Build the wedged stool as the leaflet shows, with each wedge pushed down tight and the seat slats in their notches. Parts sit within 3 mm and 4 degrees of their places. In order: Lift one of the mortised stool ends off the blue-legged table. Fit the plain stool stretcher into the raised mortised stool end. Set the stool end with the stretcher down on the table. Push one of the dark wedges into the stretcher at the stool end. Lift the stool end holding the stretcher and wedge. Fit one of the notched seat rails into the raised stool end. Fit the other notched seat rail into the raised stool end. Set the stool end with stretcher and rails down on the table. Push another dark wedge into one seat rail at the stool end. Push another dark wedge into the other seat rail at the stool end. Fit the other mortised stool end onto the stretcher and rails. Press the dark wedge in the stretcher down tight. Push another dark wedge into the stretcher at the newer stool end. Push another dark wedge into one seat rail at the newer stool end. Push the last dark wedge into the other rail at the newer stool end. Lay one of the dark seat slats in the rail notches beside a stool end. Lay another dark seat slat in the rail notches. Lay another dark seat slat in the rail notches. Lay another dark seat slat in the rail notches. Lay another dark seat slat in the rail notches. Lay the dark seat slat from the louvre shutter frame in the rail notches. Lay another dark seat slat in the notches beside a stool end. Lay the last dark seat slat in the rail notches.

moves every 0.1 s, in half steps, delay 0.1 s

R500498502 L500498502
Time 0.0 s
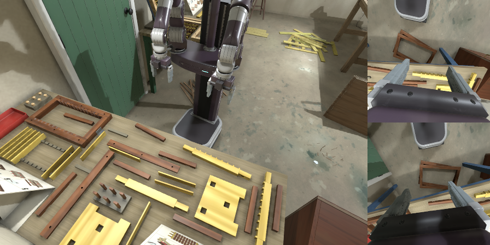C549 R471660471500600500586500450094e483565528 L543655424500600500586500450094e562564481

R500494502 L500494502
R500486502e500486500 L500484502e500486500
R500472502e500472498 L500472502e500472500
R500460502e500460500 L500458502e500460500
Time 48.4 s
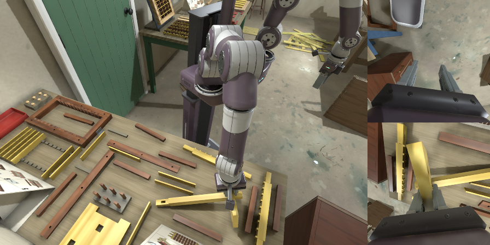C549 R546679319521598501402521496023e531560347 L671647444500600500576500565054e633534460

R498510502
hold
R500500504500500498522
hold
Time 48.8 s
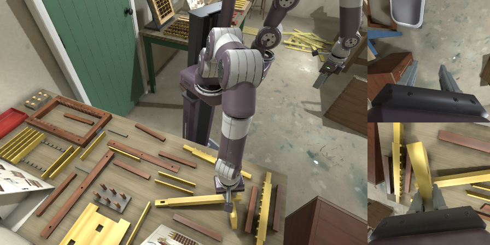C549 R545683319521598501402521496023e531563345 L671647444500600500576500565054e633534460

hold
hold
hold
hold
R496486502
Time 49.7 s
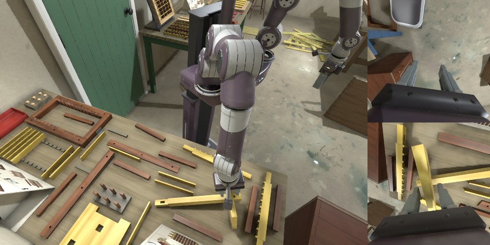C549 R544675319522598501403522496045e530558347 L671647444500600500576500565054e633534460

R474418500496488500482
R464436501494474500500
R456456504490458501500
R448476502486444499500
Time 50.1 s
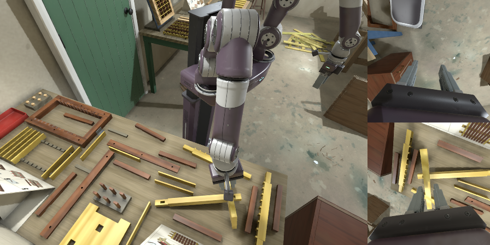C549 R538661319522598500404521482027e527546355 L671647445500600500576500565054e633534460

R442490503482436499500
R438496503482432499500
R438494503480430502500
R440496505480430504500
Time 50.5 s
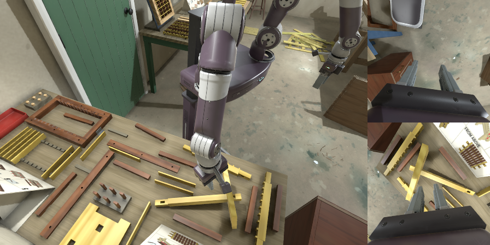C549 R526658319523597498423517438027e520545358 L671647444500600500576500565054e633534460

R440498507480432504500
R440498505480432504500
R440498503480432504500
R440500503480430506500
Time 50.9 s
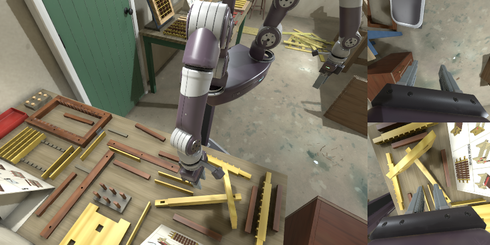C549 R513658320523597495462504407027e513545360 L671647445500600500576500565054e633534460

R440500503480430506500
R438498503481432508500
R438498505481432508500
R438498503481432508500
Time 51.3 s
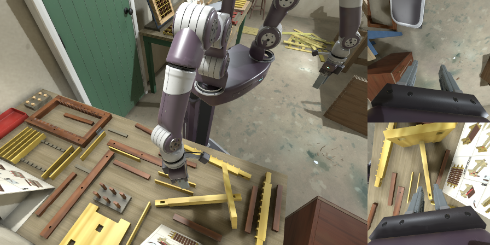C549 R501658320522597492512489401027e506547362 L671647445500600500576500565054e633534460

R440500503481430508500
R442498503481430510500
R442498503481432510500
R440498503481432512500
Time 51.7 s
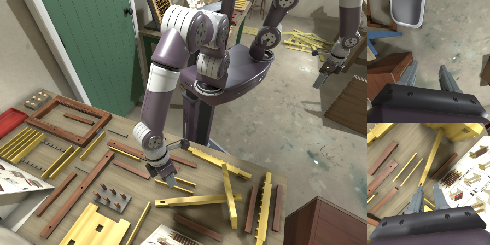C549 R488658321522597489559478422027e499549364 L671647445500600500576500565054e633534460

R440498503481432512500
R442498503483432511500
R442500503483432513500
R438500505483432513500
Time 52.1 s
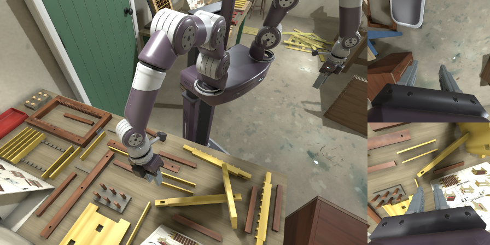C549 R476658321520597487590476463027e493551366 L671647445500600500576500565054e633534460

R438498507483432513500
R440498507483432513500
R442498505483432515500
R442502505485430515500
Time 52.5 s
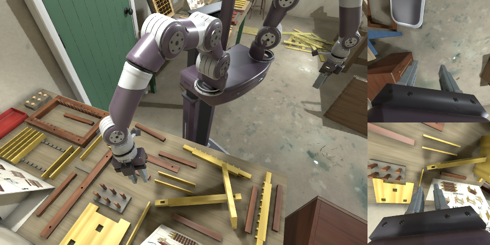C549 R463658322519597484598483513027e487555368 L671647445500600500576500565054e633534460

R440508505487430513500
R440526505489432511500
R440546505491432509500
R442568507493434507500
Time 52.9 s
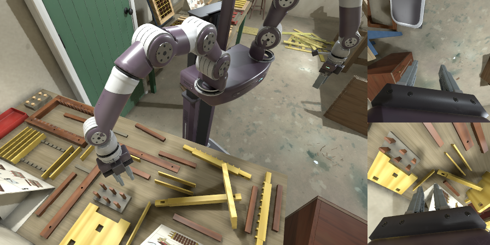C549 R450662323519597485580494560027e480561368 L671647445500600500576500565054e633534460

R444580504492436505500
R454582504494444502500e457592485
R464574505494456500500e467584487
R478560504496472500500e479564492
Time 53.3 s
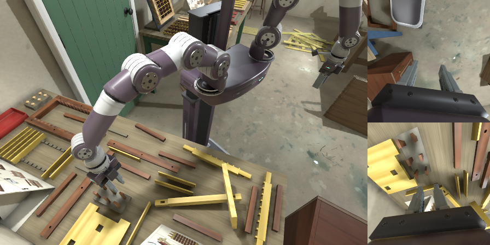C549 R439678323523597490547498588027e470580365 L670647444500600500576500565054e633533460

R490544503498486502500e490542495
R496522500e496518498
R500510502e498508498
hold
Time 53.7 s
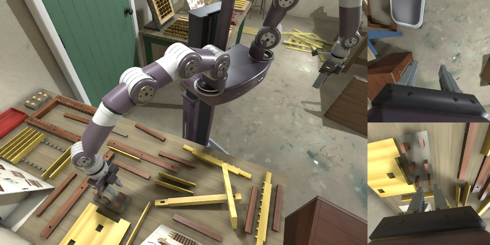C549 R437686324523597491538500593027e467590364 L671647445500600500576500565054e633534460

R502500502
hold
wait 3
R504498500
hold
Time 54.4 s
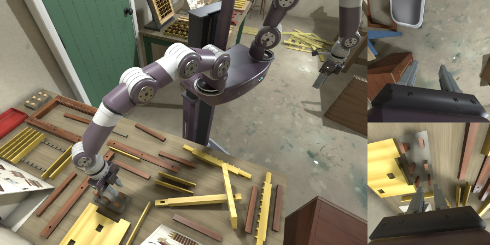C549 R437687324523597491538500592027e467590364 L671647445500600500576500565054e633534460

hold
hold
R500508504
R498518506498502498500
R498524506
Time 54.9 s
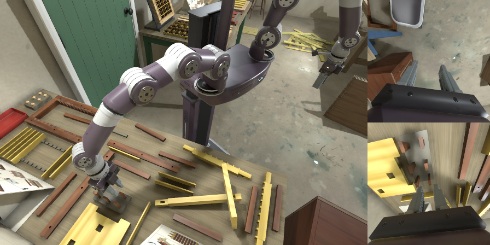C549 R437687324523597491538500592027e467590363 L671647445500600500576500565054e633534460

R498526506
R502528504
R502526502
R502522500
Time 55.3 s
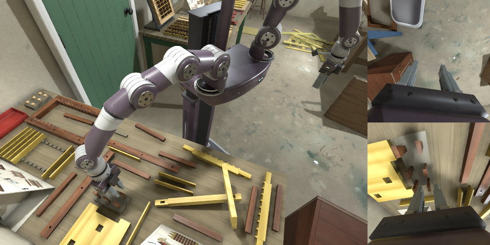C549 R437693325524597490539500592027e466595364 L670647445500600500576500565054e633534460

R502520500
R502512500
R502506502
hold
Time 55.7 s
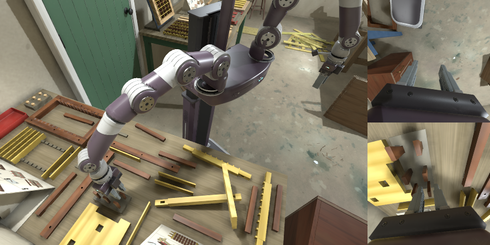C549 R437698324524597490539500592027e466600364 L670647445500600500576500565054e633534460

hold
R500498500
R500498500500500500474
hold
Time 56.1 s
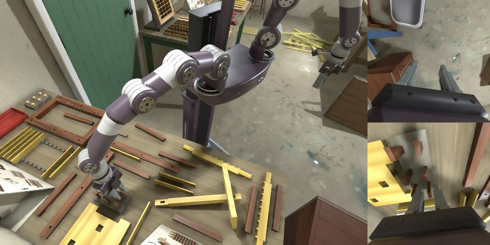C549 R437698324524597490539500592027e466600364 L671647445500600500576500565054e633534460

hold
hold
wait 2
R502490502
R502478502
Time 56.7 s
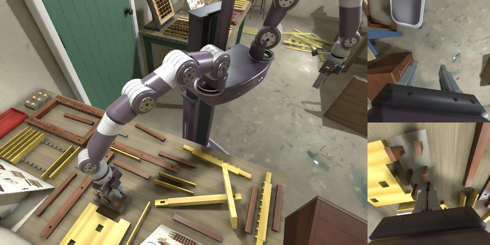C549 R437698324524597490539500592007e466600364 L671647445500600500576500565054e633534460

R500460502
R498448502
R500442502
R502442502498500500500
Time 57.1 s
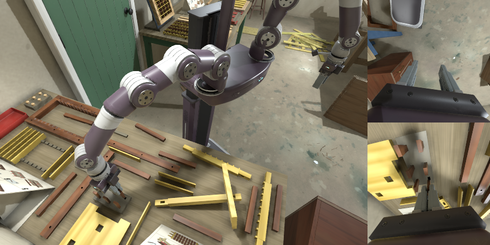C549 R437690324524597490539500592007e466593364 L671647445500600500576500565054e633534460

R500434500494500504500
R498422500493500509500
R500400500489500511500
R502382498487500513500
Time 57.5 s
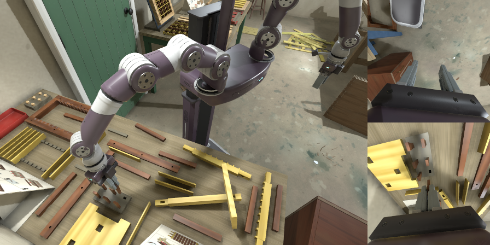C549 R436675324519597485539506592007e468580366 L670647445500600500576500565054e633534460

R506380498489506513500
R516392501493512509500
R536420503500526502500
R556446504508540497500
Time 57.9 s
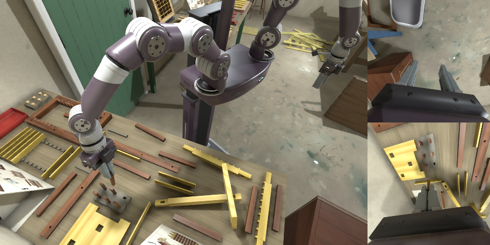C549 R438652324509597477544517588007e476559371 L671647445500600500576500565054e633534460

R576472502513554493500
R593488503515564491500
R599498504515568491500
R601498504513570493500
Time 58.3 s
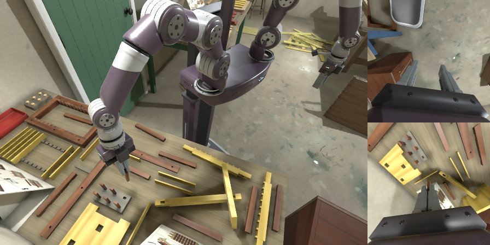C549 R455647324505598483576507564007e487547372 L671647445500600500576500565054e633534460

R603498504512572495500
R604498502510572495500
R604500502506572498500
R604500502504572498500
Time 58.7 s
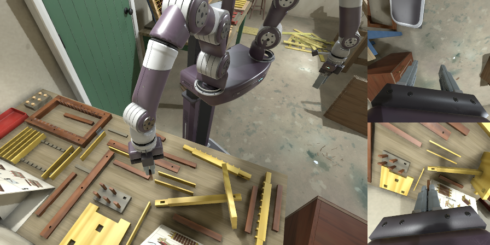C549 R476647324500599488598502518007e500541371 L671647445500600500576500565054e633534460

R604498502500572498500
R604500502498572498500
R606500502496572496500
R608498501494572494500
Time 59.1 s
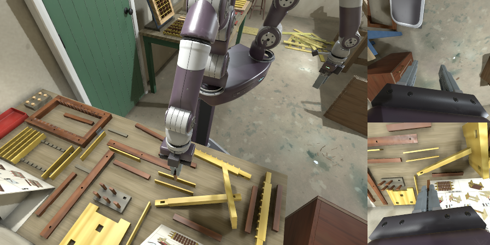C549 R497647324494599489594502467007e513537372 L671647445500600500576500565054e633534460

R610498501492570495500
R610498501489570493500
R609498503489570491500
R609498503487572487500
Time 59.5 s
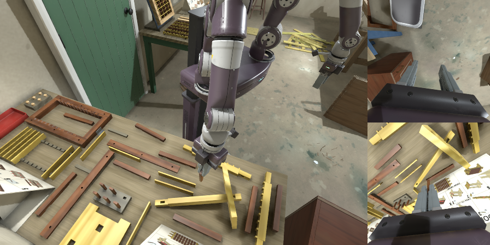C549 R520647324491599486566496425007e525535373 L671647445500600500576500565054e633534460

R610498501487570485500
R610500501487568483500
R598510500489560485500
R578526500491548485500
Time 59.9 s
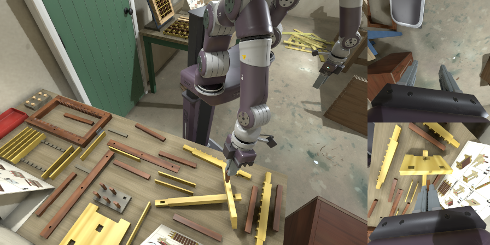C549 R542647324492598481521483404007e536536376 L671647445500600500576500565054e633534460

R552548500495532488500
R528570500497520492500
R510590501
R500598502
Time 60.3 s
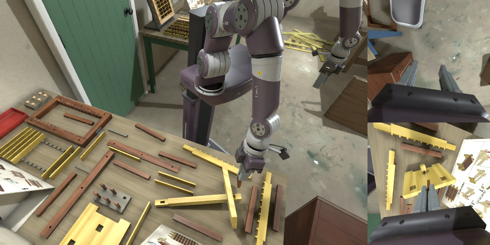C549 R552659324493598480499480402007e542543372 L671647445500600500576500565054e633534460

R496588502498500498500
R494568502
R494540502
R496518500
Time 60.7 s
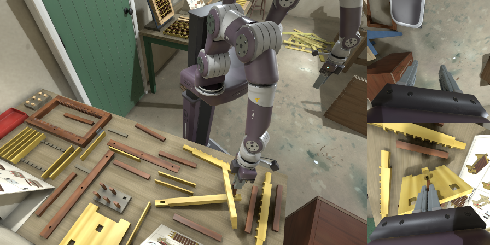C549 R551676324494598480498480402007e544556365 L671647444500600500576500565054e633534460

R498506500
hold
hold
hold
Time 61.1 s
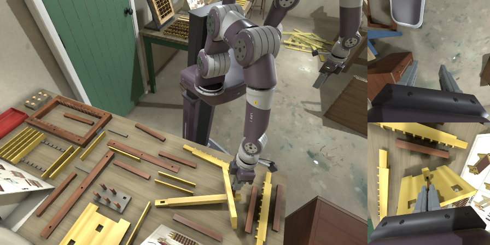C549 R551677324494598479498479402007e544559365 L671647445500600500576500565054e633534460

hold
hold
R496498500
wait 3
R498502502
R500506500
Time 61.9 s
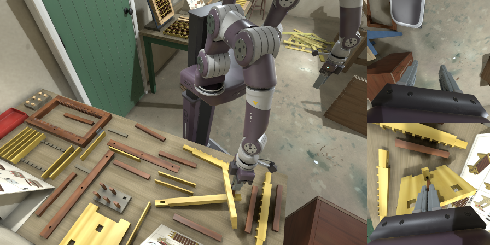C549 R551677324494598479498479402007e544559365 L671647445500600500576500565054e633534460

R500508500500500498500
R502510500
R502510500502500498500
R500506502
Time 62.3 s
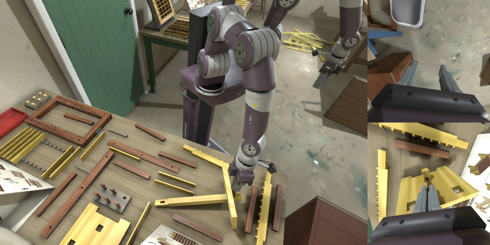C549 R551679323495598479498479402007e544560364 L671647445500600500576500565054e633534460

R498502504
R498500506
R498500506
R500502502504500500500
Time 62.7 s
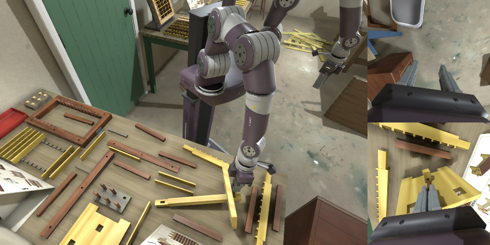C549 R552680324495598480498480402007e544561363 L671647445500600500576500565054e633534460

R500504498512498501500
R500504496514496501500
R500504494512498499500e509496457 Le498500500
R500504496510498499500
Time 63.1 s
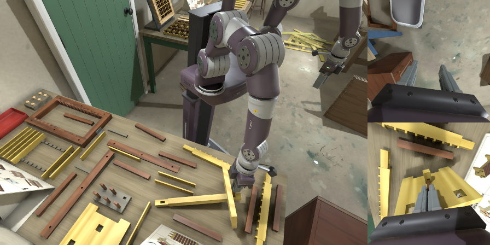C549 R552681323495599486500486401007e546560357 L671647445500600500576500565054e633534460

R500504496508498499500
R502504496506498500500
R502504496508498501500
R502504494508498501500
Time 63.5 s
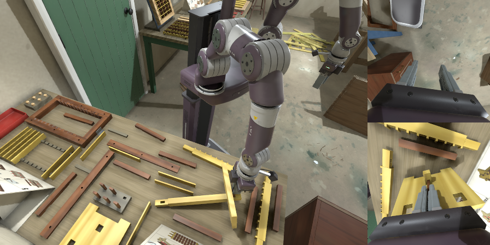C549 R552682322495600493501493400007e547561352 L671647445500600500576500565054e633534460

R500504494508498499500
R500504496506498500500
R500506498
R500510500
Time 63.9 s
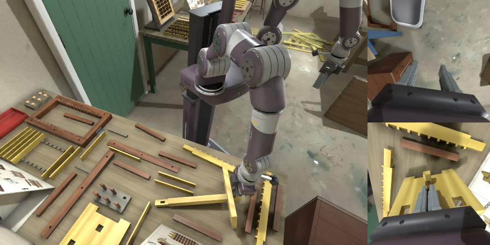C549 R552684321495600500502500400007e547563349 L671647445500600500576500565054e633534460

R500512502
R500512502500498500500
R500510502
R500508502
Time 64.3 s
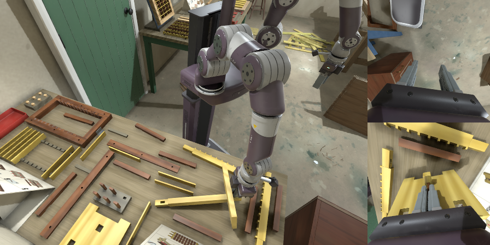C549 R553686321495600500503500400007e547565348 L671647445500600500576500565054e633534460

R500510502
R500510502
R498508502500498500500
R498508502
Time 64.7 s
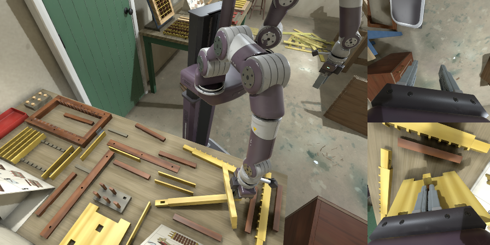C549 R553688321495600500503500400007e548567347 L671647445500600500576500565054e633534460

R498510502
R500510502
R498498500
hold
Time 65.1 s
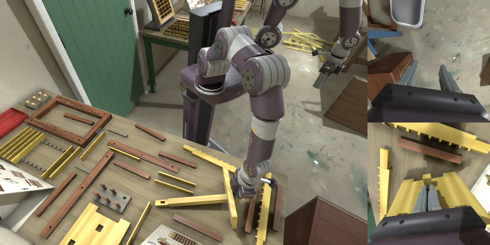C549 R553689321495600500504500400007e548568347 L671647445500600500576500565054e633534460

hold
hold
hold
hold
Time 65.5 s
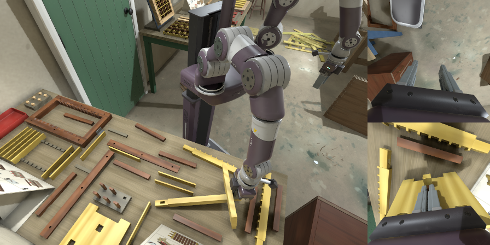C549 R553689321495600500504500400007e548568347 L671647445500600500576500565054e633534460

R498498502
R498500502
R500502502
R500504502
R500506502
R500508502
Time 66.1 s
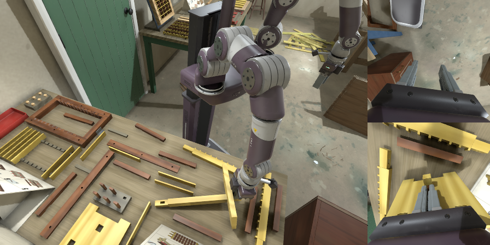C549 R553689321495600500504500400007e548568347 L671647445500600500576500565054e633534460

R500510502500502498500
R500512502
R500512504
R498498502500500498500
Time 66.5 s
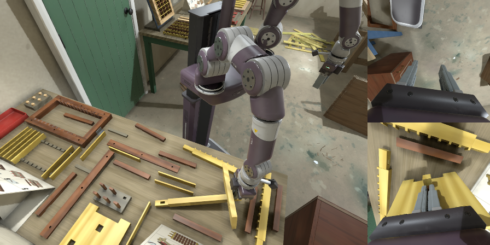C549 R553689321494600499503500400007e548568347 L671647445500600500576500565054e633534460

hold
hold
hold
hold
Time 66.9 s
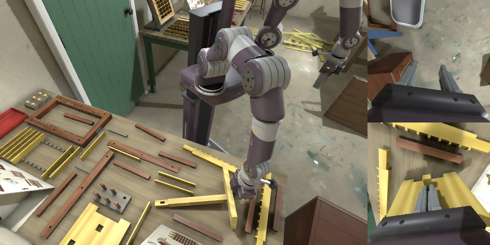C549 R553689321494600500503500400007e548568347 L671647444500600500576500565054e633534460

hold
R500498502
R500500502
R500502502
R502504502
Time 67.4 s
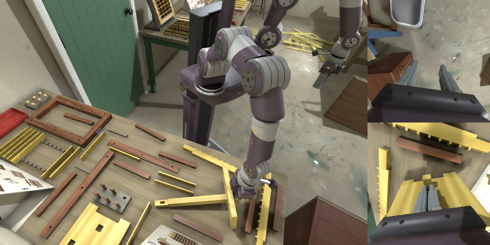C549 R553689321494600500503500400007e548568347 L671647445500600500576500565054e633534460

R502506502
R502508502
R500508502
R500510502
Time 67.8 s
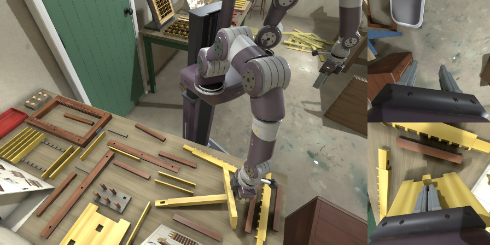C549 R553690321494600499503500400007e548569347 L671647445500600500576500565054e633534460

R500510504
R500512504
R500512504
R500510504502500498500
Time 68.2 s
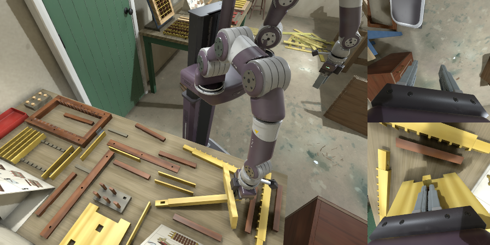C549 R554690321494600499503499400007e549569347 L671647445500600500576500565054e633534460

hold
hold
R498500500500500498500
hold
hold
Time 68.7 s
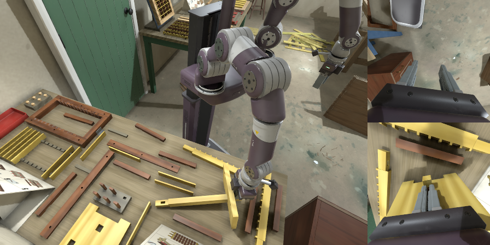C549 R554691321494600499503500400007e549570347 L671647445500600500576500565054e633534460

hold
R498498502
hold
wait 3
R498498500500500500515
